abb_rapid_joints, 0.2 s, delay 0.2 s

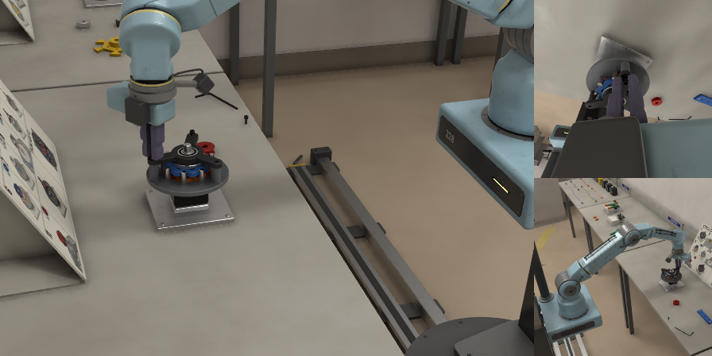R joints 0 58 8 60 -28 73 -50, 730 39 117, 1 0 -100, 60 -80 0, 7. Torso joints 531. Base. Camera 921 1213 743, -26 -83 -49, -96 29 2
MoveAbsJ [0.2,58.2,7.7,59.6,-27.6,73.1,-49.7], vmax, fine, tool0;
g_MoveTo 7.1;
Set_torso [531.0];
Set_base [0.0,0.0,0.0];

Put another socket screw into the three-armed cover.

MoveAbsJ [-3.3,58.5,0.3,58.5,-20.7,74.1,-19.9], vmax, fine, tool0;
g_MoveTo 5.0;
